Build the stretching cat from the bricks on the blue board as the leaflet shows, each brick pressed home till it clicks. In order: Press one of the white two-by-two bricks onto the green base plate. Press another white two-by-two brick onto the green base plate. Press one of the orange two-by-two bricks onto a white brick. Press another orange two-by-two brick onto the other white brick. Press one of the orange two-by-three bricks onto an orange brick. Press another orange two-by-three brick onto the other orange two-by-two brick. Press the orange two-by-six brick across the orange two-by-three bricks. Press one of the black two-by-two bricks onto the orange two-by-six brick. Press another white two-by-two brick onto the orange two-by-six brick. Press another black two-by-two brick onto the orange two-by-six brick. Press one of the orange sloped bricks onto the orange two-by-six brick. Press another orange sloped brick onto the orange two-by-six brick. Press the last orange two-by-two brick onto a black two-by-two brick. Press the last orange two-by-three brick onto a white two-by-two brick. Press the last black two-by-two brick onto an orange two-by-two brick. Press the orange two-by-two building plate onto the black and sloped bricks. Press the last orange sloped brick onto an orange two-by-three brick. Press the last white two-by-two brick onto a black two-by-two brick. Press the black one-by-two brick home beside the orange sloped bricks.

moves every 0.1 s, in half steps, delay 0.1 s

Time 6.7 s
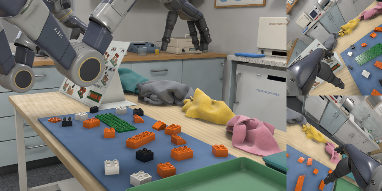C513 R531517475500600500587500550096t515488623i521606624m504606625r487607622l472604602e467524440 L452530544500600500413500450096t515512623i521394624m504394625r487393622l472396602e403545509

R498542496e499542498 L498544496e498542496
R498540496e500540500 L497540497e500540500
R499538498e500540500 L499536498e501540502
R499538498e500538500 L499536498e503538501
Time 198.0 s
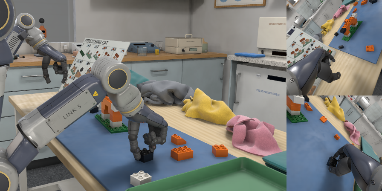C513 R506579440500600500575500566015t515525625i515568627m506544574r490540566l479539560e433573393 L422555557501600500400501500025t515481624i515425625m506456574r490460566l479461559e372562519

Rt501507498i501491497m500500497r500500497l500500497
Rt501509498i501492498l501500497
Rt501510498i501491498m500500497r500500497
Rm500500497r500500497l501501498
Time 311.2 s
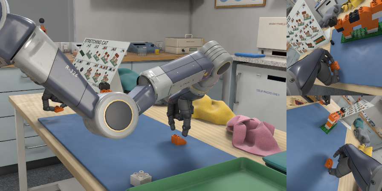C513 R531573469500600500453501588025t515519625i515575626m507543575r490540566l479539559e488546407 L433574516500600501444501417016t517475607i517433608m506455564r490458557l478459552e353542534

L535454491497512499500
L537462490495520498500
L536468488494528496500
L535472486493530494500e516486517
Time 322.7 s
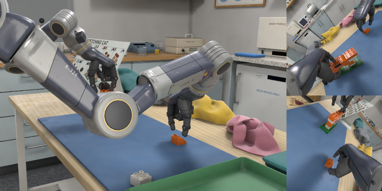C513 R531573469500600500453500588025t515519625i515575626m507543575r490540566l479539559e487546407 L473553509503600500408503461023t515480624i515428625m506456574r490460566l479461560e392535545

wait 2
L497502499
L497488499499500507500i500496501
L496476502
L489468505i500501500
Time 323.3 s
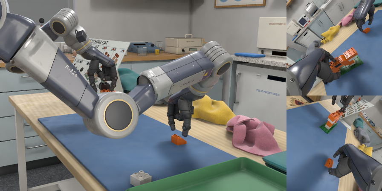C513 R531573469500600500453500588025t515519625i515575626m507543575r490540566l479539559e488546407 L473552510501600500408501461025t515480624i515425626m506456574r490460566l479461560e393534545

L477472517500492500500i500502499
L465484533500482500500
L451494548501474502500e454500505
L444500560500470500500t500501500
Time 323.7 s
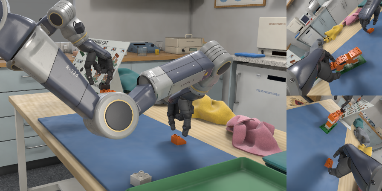C513 R531573469500600500453500588025t515519625i515575626m507543575r490540566l479539559e487546407 L468547514500600500411500455024t515480624i515426625m506456574r490460566l479461560e391532546

L451504566500468500500
L467508568501466502500i500499500e460506498
L488512571503468501500
L504514573503468501500
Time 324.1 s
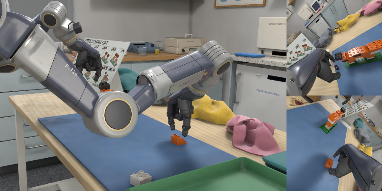C513 R531573469500600500453500588025t515519625i515575626m507543575r490540566l479539559e487546407 L458548528500600500424500435025t515481624i515426625m506456574r490460566l479461560e378534546

L510520566500468500500
L508530558500470500500t500501500e502506499
L503550536502482499500
L500566515502494499500
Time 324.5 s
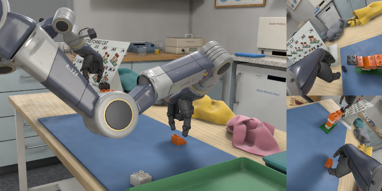C513 R531573469500600500453501588025t515519625i515575626m507543575r490540566l479539559e487546407 L460553543499600499442499418025t515481624i515425625m506456574r490460566l479461560e377535545

L500566504
L498558501e481522482
L497544497
L497532497
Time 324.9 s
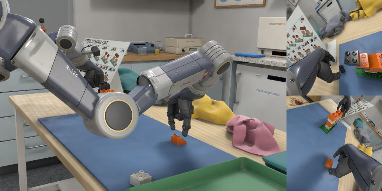C513 R531573469500600500453500588025t515519625i515575626m507543575r490540566l479539559e488546407 L460567546499600500444500417026t515482624i515425625m506456574r490460566l479461560e372541541

L498520496
L499510498
hold
hold
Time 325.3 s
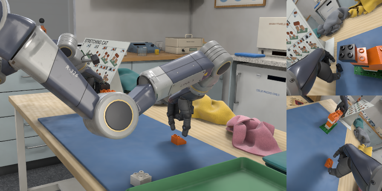C513 R531573469500600500453500588025t515519625i515575626m507543575r490540566l479539559e488546407 L460572546500600500444500417026t515482624i515425625m506456574r490460566l479461560e371544539

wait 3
R499504498 L497502499
R499508498 L497508499
R500512500 L499514498
R500516500 L499518498
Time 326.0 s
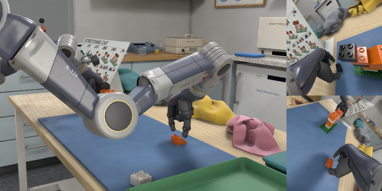C513 R531574469500600500453500588025t515519625i515575626m507543575r490540566l479539559e487546407 L460574546500600500444500417026t515482624i515425625m506456574r490460566l479461560e370544538

R499518498 L499520498
R498516496 L498518501
R499512498502498499500 L498512501
R499508498 L499508498
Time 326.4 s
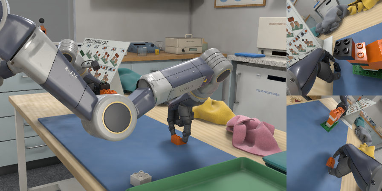C513 R531578469500600499453500588025t515519625i515575626m507543575r490540566l479539559e487547407 L460578546500600500444500417026t515482624i515425625m506456574r490460566l479461560e369546537

R499504498500500500500
R499500498
hold
Rt500506500i500495500 Lt500495500i500504500
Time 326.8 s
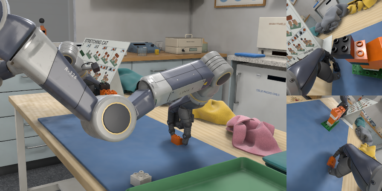C513 R531579469500600500452500588025t515519625i515575626m507543575r490540566l479539559e486547407 L460579546500600500444500417026t515482624i515425625m506456574r490460566l479461560e369546536

Rt500513500i500487500 Lt500488500i500511500
Rt500513500i500487500 Lt500488500i500511500
Rt500506499i500492499 Lt500489500i501512500
Rt501505498i501495498m500500499r500500499 Lt500498499i500503499
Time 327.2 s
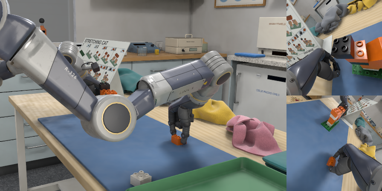C513 R531579469500600500452500588015t515526626i515568627m507543575r490540566l479539559e486547407 L460579546500600500444500417015t515474625i515431626m506456574r490460566l479461560e369546536

Rt501509497i502491497m500500497r500500497l500500498 Lt500494497i501508497m500500497r500500498l500500498
Rt501510497 Lt501492497i501509497r500500497l501500497
Rt501512497i501490497m500500497r500500497l501500497 Lt501489498i501510498m500500497
Ri501490498m500500497r500500497 Lm500500497r500500497l501499497
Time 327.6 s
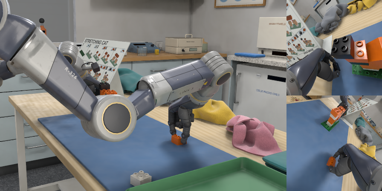C513 R531579469500600500452500588014t515526625i515568626m507544572r490540563l479539557e486547407 L460579546500600500444500417015t515475624i515433625m506456571r491460563l479461557e369546536

Rt501511498m500500497r500500497l501501497 Lt501489498m500500497r500500497
hold
R497496499m500500497r500500497l500500498 L497498499m500500497r499500497l500500498
R497484499i501489497m500500497l500500498 L497490499e501492506
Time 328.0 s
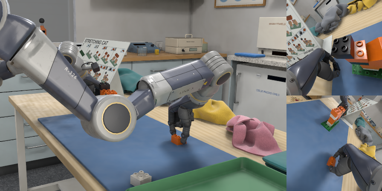C513 R531579469500600500452500588014t515527625i515568626m507544568r490540560l480540554e486547407 L460579546500600500444500417015t515474625i515432626m507456568r491460560l479460555e369546536

R495468498 L499480498m500500497r500499497l500500498
R487450501m500500497r500501498l500501499 L499470498
R478444505500504500500 L496464500m500500497l500499498
R479456507501514502500 L488458497
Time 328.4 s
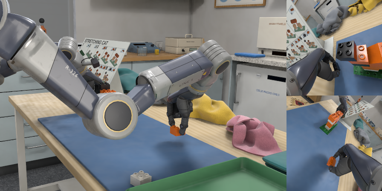C513 R530572470500600500452500588014t515526625i515568625m507544565r490540558l479540552e487546407 L460575546500600500444500417015t515474625i515432626m507456565r490459558l479460553e370545538

R483474506501526502500m500501499r499501499l500501499 L482458495m500499498r499499499
R481480506500532500500 L480464496502506499500e487484510
R478480510500532500500 L479472498502512499500
R473478514500532500500r500502499l500501499 L478478499500514500500r500498499l500499500
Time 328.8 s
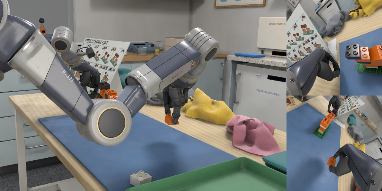C513 R526565471500600500468500595015t515526625i515568625m507544563r490541556l478541551e484549407 L457567546500600501443501418015t515474625i515432626m507455562r490458556l478459551e368542540

R473480514500532500500 L478480499497516499500
R473478512500532500500 L472480497499518498500
R472478510500532500500 L466480498500518500500
R470478511500530500500 L463480497500516500500
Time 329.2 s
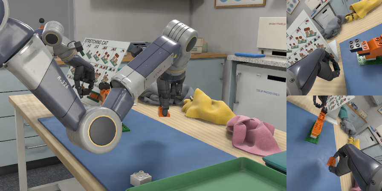C513 R520560475500600500493500600015t515526625i515568625m507545563r490543556l478542550e479554407 L452562546501600500433501426015t515474625i515432626m507455562r490457556l478458551e361540539

R468478512500530500500 L462480499500516500500
R468478512500532500500 L462480499500518500500e456486489
R471476513500532500500 L462480499500518500500
R471476513500532500500 L466482502500516500500
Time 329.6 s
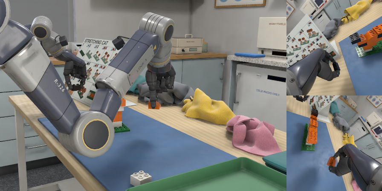C513 R512555478500600500520500598015t515526625i515568625m507545563r490543556l478542550e475556409 L442557546501600501423501437015t515474625i515432626m507455562r490457556l478458551e351538536

R473478512500532500500 L472486506500516500500
R473480512500532500500 L478488505500518500500
R472480510500530500500t500511498 L482488504498518501500
R472484510500530500500 L483490506498516501500
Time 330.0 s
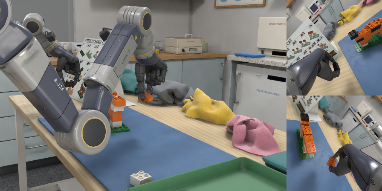C513 R506550482500600500544500590015t515526625i515568625m507545563r490543556l478542550e473557412 L437555547501600500415501448015t515474625i515432626m507455562r490457556l478458551e343536533

R474488510500532500500 L483490506500516500500
R471488513500532500500 L483488506500516500500
R466488517500532500500 L484488507500518500500e483484497
R466494517500532500500 L484488509500518500500
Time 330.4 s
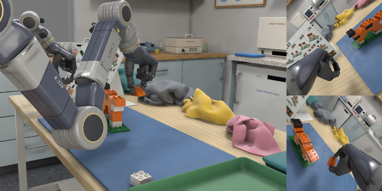C513 R500547485500600500564500576015t514526625i515568625m507545563r490543556l478542550e471556417 L433552549501600500409500459015t515474625i515432626m507455562r490457556l478458551e339535531

R466500517500532500500 L484488507500516500500
R468502517500532500500 L484490507500516500500t500490498
R469500518499530498500 L484490507500518500500
R473500519499530498500 L484490509500518500500
